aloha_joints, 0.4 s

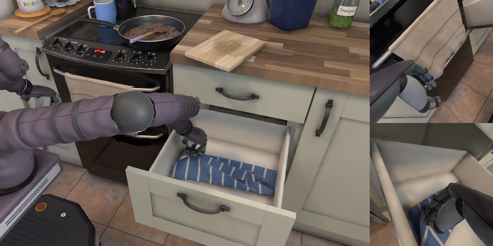R joints 77 52 50 92 76 -39 -96, 515 -547 541, 4 19 -98, 54 -83 -14, 0, tips 14 32 139, 22 41 141, 4 43 140, -13 42 136, -27 45 121. L joints -27 32 2 137 48 -27 -50, 416 24 645, 0 0 -100, -93 37 0, 25, tips 15 -22 140, 21 -61 141, 4 -62 141, -13 -62 136, -27 -65 120. Torso joints 330. Camera -300 -817 1391, 72 26 -64, 34 -94 0
[-0.479, 0.562, 0.031, 2.396, 0.843, -0.472, -0.864, 0.22, 0.015, -0.022, 0.140, 0.021, -0.061, 0.141, 0.004, -0.062, 0.141, -0.013, -0.062, 0.136, -0.027, -0.065, 0.120, 1.348, 0.916, 0.875, 1.600, 1.333, -0.677, -1.678, 0.00, 0.014, 0.032, 0.139, 0.022, 0.041, 0.141, 0.004, 0.043, 0.140, -0.013, 0.042, 0.136, -0.027, 0.045, 0.121, 0.330]

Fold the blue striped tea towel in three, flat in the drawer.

[-0.479, 0.562, 0.031, 2.396, 0.843, -0.472, -0.865, 0.22, 0.015, -0.022, 0.140, 0.021, -0.062, 0.141, 0.004, -0.062, 0.141, -0.013, -0.062, 0.135, -0.027, -0.065, 0.121, 1.299, 0.989, 0.840, 1.541, 1.284, -0.665, -1.657, 0.00, 0.019, 0.062, 0.127, 0.017, 0.024, 0.131, 0.005, 0.032, 0.135, -0.013, 0.042, 0.136, -0.027, 0.045, 0.121, 0.330]
